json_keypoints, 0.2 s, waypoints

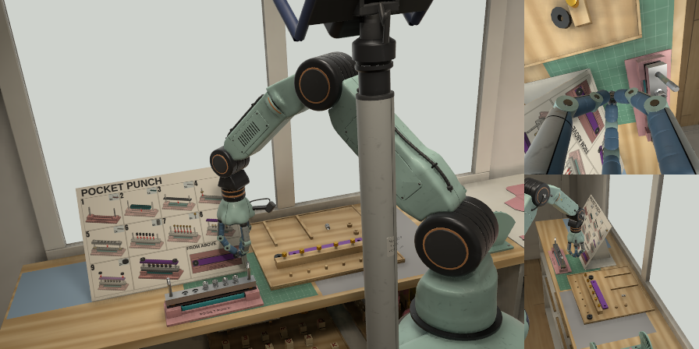R 487 237 101, 0 0 -100, -57 82 0, 9, tips 0 -11 146, 11 6 146, -12 7 146. Base. Camera -601 646 787, 84 -38 -38, -44 -90 -7
{"arm": {"points": [486.6, 237.1, 220.5, 494.9, 224.9, 100.6, 478.5, 248.8, 100.5], "thumb": [0.0, -11.3, 145.9], "index": [11.0, 6.4, 146.0], "middle": [-11.9, 6.6, 145.8]}, "base": [0.0, 0.0, 0.000]}

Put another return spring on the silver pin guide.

{"arm": {"points": [469.8, 286.0, 226.5, 475.2, 278.2, 106.5, 463.8, 294.6, 106.6], "thumb": [0.0, -6.0, 143.2], "index": [3.7, 2.3, 142.4], "middle": [-5.0, 2.7, 142.5]}, "base": [-0.1, 0.1, 0.000]}
